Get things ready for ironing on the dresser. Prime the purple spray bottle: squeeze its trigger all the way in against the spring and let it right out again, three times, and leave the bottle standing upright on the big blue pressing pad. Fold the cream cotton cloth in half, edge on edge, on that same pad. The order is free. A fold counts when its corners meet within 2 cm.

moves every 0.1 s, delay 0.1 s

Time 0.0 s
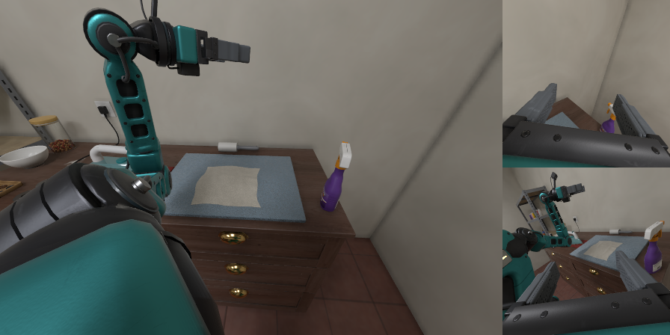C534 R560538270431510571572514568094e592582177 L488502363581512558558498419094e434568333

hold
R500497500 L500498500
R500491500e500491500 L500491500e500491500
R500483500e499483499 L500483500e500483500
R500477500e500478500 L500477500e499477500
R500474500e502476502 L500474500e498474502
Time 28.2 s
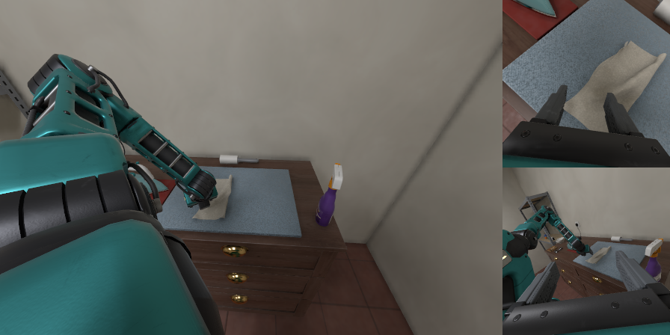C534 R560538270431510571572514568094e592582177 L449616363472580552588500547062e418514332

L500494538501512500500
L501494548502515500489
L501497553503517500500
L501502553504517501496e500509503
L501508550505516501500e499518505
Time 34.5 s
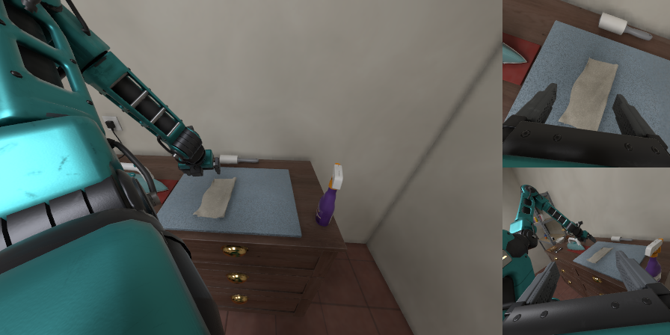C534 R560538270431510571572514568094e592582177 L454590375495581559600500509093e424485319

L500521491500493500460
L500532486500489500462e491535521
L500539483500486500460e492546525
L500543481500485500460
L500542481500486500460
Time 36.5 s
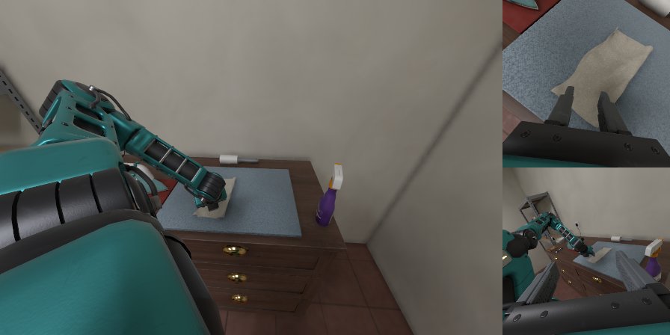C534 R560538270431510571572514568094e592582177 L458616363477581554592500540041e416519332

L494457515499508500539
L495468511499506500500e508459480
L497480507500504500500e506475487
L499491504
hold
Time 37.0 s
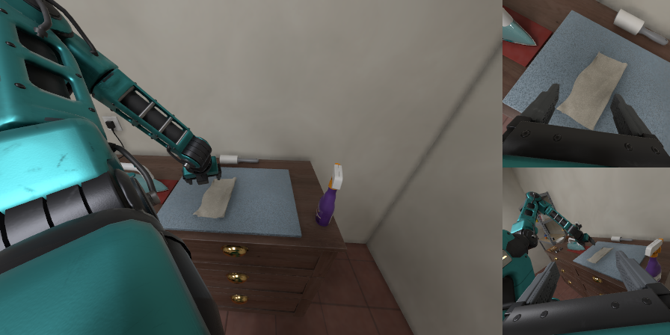C534 R560538270431510571572514568094e592582177 L455594370485581557597500526090e420492322

hold
hold
L496509496500499500490
L491519492500497501470
L487529489500496501500
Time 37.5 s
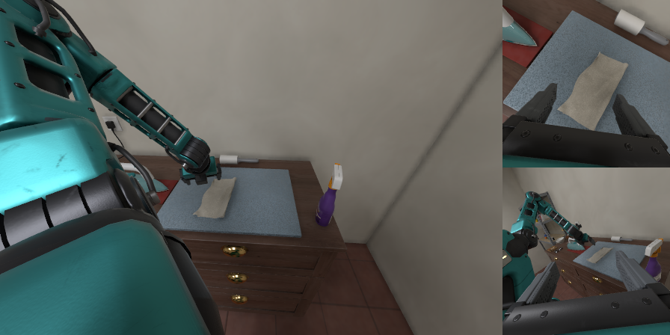C534 R560538270431510571572514568094e591582177 L454595370485581557597500526093e419492322

L484535486501495500460
L482537485501495500465
L483537485500495500463
L486532488500496500500
L490526491500497500480
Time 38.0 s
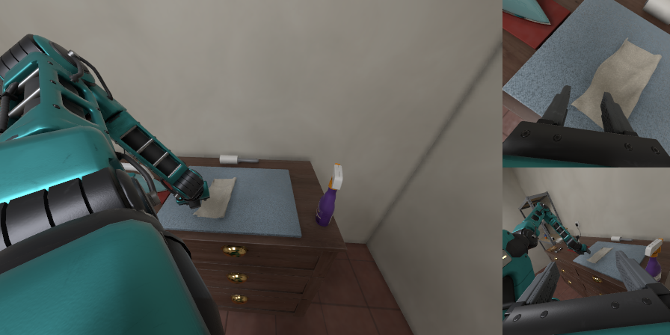C534 R560538270431510571572514568094e592582177 L445615362479581555594500535047e415508328

L495522495
L498519498500499500496
L499516499
L500513499
L500507500
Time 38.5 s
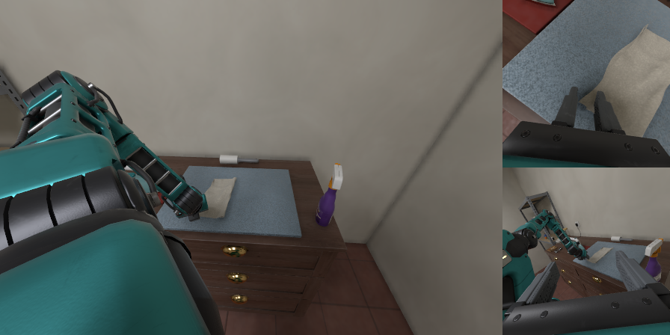C534 R560538270431510571572514568094e592582177 L442625360478580555593500538029e414520331

L500502500
hold
L500500500500500500470
hold
hold
hold
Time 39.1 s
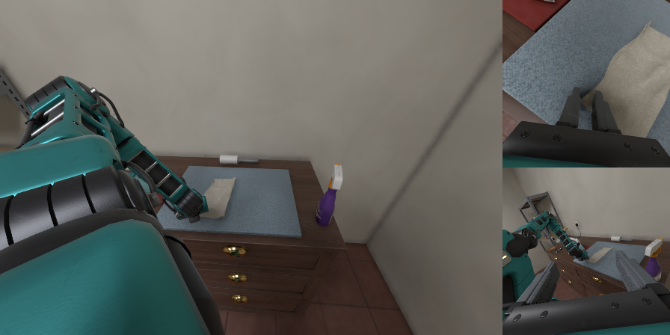C534 R560538270431510571572514568094e592582177 L442627360478580555593500538018e414522331

hold
hold
hold
hold
L505499499
L509498499
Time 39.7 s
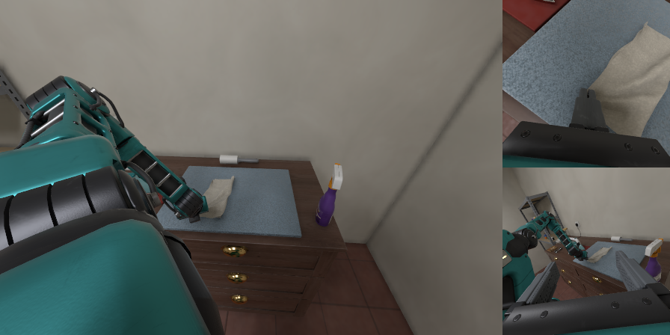C534 R560538270431510571572514568094e592582177 L442627360478580555593500538001e414522331

L509499498
L507501498500500500519
hold
hold
hold
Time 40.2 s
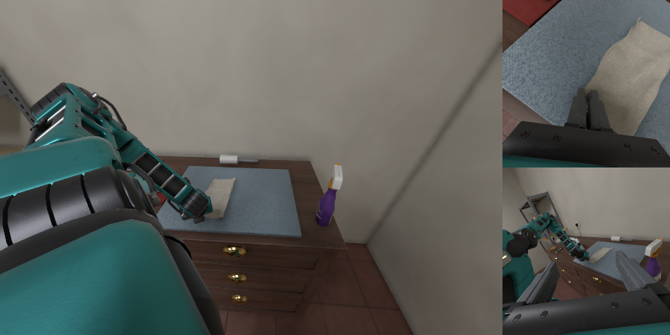C534 R560538270431510571572514568094e592582177 L446627359478580555593500538009e413524331

L500498500500500500507
L500490500
L501480501500500500517
L503469504500501500500e505467496
L505461507500503500532e507459492
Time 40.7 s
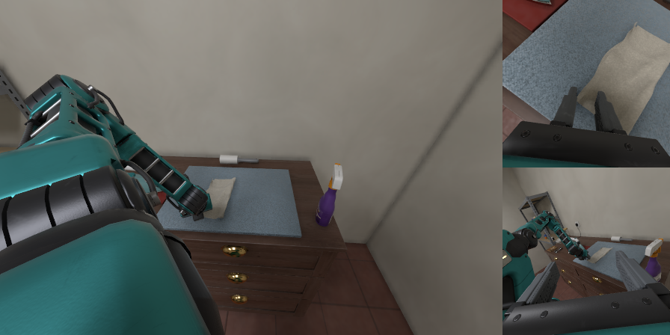C534 R560538270431510571572514568094e592582177 L446624359478580555593500538032e414520330

L509458513500504500500e505458488
L513459518500505500534e506463487
L514463518499506500500e507468487
L512468517499506500523e506473488
L509476513500504500500e505481491
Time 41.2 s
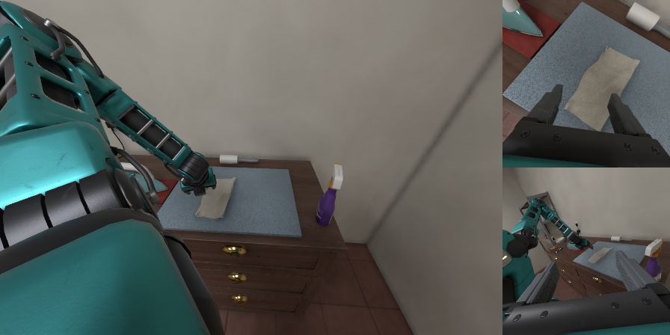C534 R560537270431510571572514568094e592582177 L452600367482581556595500530080e417498324

L506485508500502500500
L502493504
hold
hold
hold
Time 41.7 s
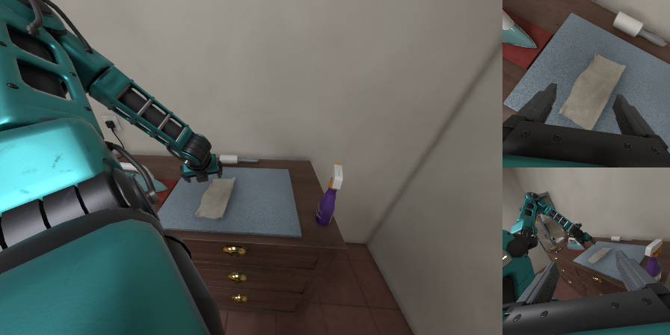C534 R560538270431510571572514568094e592582177 L454593371484581557597500526094e419492322

L499506510501502500492
L498513521502504500476
L496520532503506500500
L495524540504508501463
L495526544504509501500e498531515
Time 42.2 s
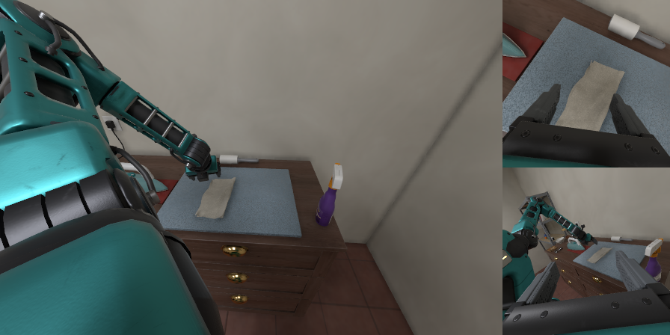C534 R560538270431510571572514568094e592582177 L454598379488579560598500521082e417498325

L495527545504508500465e498534514
L496526545504508500500
L496526543504509500474
L496524535504507500500
L497522525503505500490
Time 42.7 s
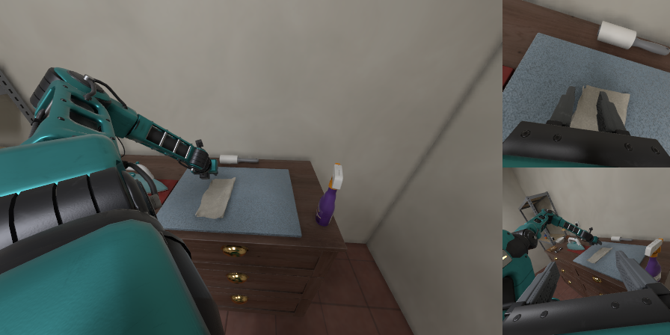C534 R560538270431510572572514568094e592582177 L451613403497575566600500505037e415519332

L498520516502503500500
L499519509
L500517505
L500515503501500500500
L500509502
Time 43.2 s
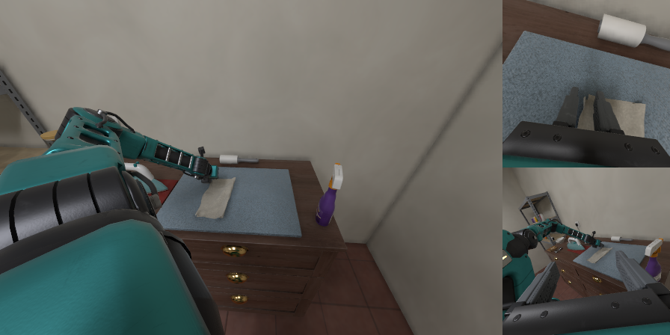C534 R560538270431510571572514568094e592582177 L450624412500573568600500500027e414535332

L500502500501500500503
hold
L500500500500500500470
hold
hold
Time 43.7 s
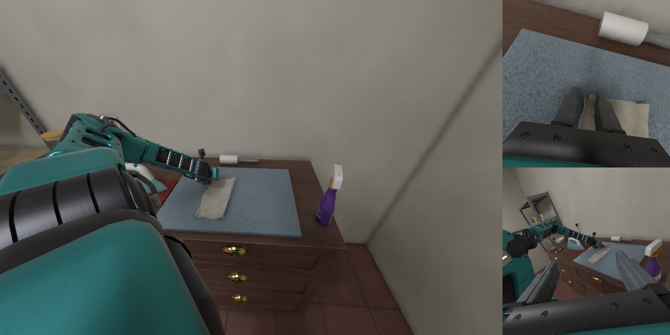C534 R560538270431510571572514568094e592582177 L450626412500572569600500500027e414538332

hold
hold
hold
hold
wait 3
L502499502
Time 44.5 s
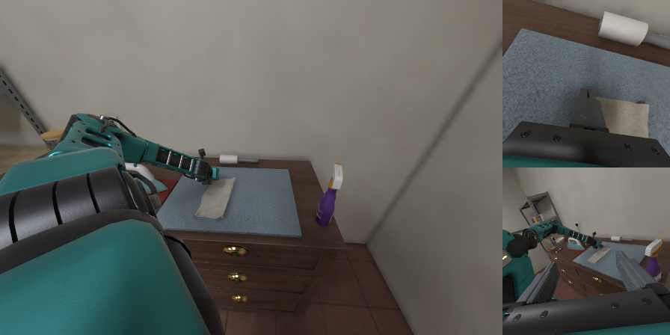C534 R560538270431510571572514568094e592582177 L450626412500572569600500500001e414538332

L504498504
L505499504
L504500504500500501519
L503501502
hold
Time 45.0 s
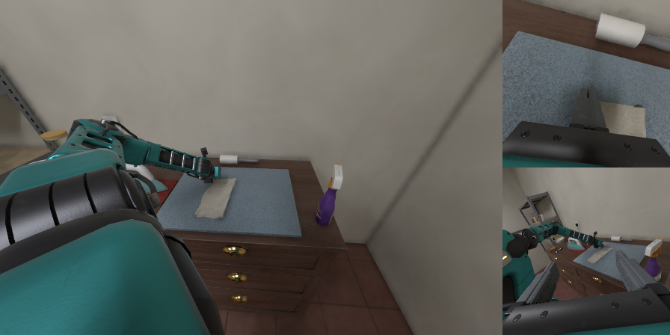C534 R560538270431510571572514568094e592582177 L452626414500572569600501500001e414540332

hold
hold
hold
hold
hold
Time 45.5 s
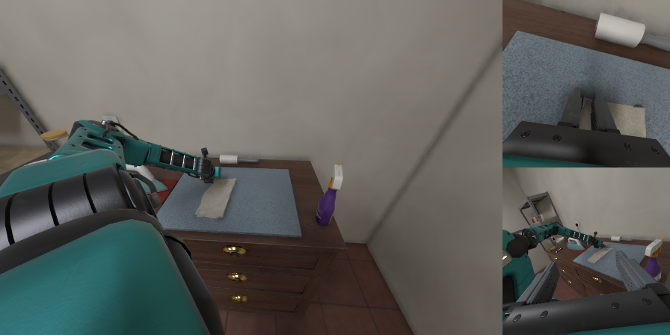C534 R560538270431510571572514568094e592582177 L452626414500572569600501500020e414541332

L500498500500500500508
L500490500
L500480499500500500515
L501470494499500500500
L502464487498500500519
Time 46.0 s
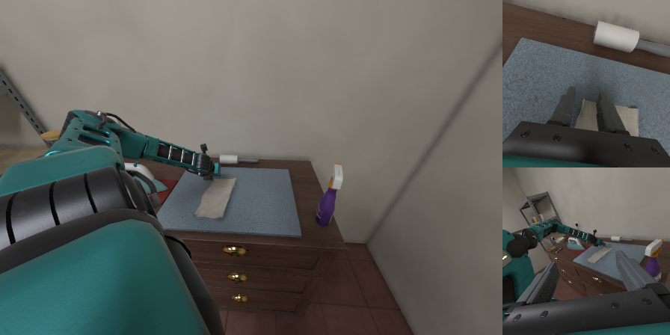C534 R560538270431510571572514568094e592582177 L452620413500572569600501500041e414536332

L504466475497499499500
L506473463496498499516
L506476459496498500500
L506477459496498500516
L507478458496499500500e505462486
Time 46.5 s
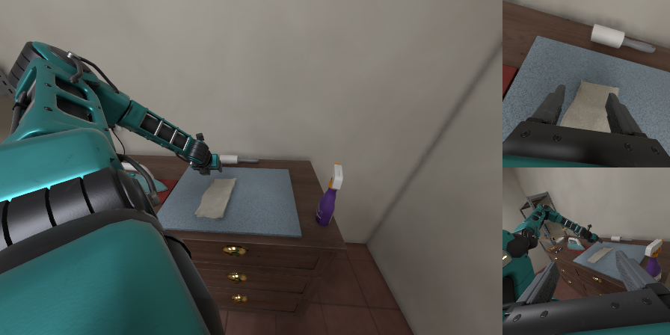C534 R560538270431510571572514568094e592582177 L454603396498576565600500502072e416510329

L507478459496499500514
L506479462496498500500
L505481466496498500505
L504487475497499500500
L503492485498500500500
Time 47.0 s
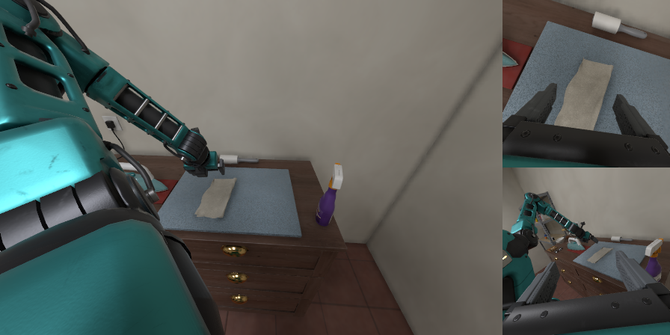C534 R560537270431510571572514568094e592582177 L457592377497580560600500505094e417493321

L502497493e504492497
Le503496500
hold
hold
L506500501501503499500
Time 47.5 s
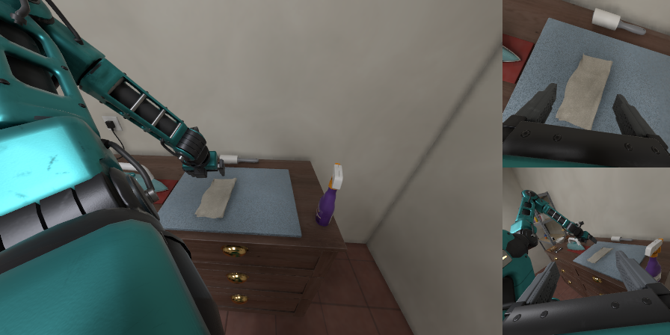C534 R560538270431510571572514568094e592582177 L458590373497581559600500505094e418489319

L514500502502508497500
L521500502503512495500
L526500502504515494500
L528500502505516494500
L529501502505516493500e485522501
